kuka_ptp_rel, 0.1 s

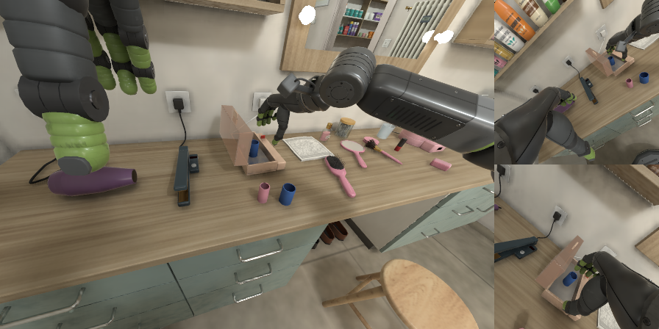R joints 143 55 -105 102 84 -57 43, 622 -219 975, 22 12 -97, 95 19 24, 65, tips 15 6 125, 21 87 125, 4 87 125, -12 87 122, -27 88 110. L joints 154 17 -66 96 104 -115 84, 369 18 1138, 0 0 -100, -100 0 0, 96, tips 15 12 123, 21 -106 124, 4 -106 125, -13 -107 122, -28 -104 102. Torso joints 105. Camera 236 -28 1180, 74 -27 -61, -28 -96 8

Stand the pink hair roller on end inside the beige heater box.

R: PTP_REL {A1 0.43, A2 -0.46, A3 -0.41, A4 2.74, A5 -0.26, A6 -3.70, A7 4.33}
R: GRIP(64.1)
R: SET_thumb({thumb_x 0.2, thumb_y 1.7, thumb_z 0.0})
R: SET_index({index_x 0.0, index_y -1.1, index_z 0.0})
